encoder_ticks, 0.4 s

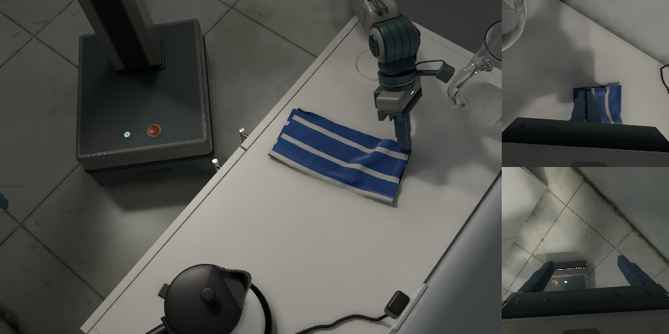R joints 24 0 88 0 -112 0, 599 -240 749, 0 0 -100, 0 -100 0, 110. L joints 15 54 76 53 -60 45, 624 675 838, 58 9 -81, 69 -57 44, 2. Torso joints 710. Camera 1101 413 1839, -42 -4 -91, 10 99 -9
2322,2049,3046,2048,776,2048,110,2215,2661,2918,2655,1363,2564,2,710

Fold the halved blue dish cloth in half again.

2322,2049,3046,2049,776,2048,110,2195,2660,2905,2680,1408,2535,0,710
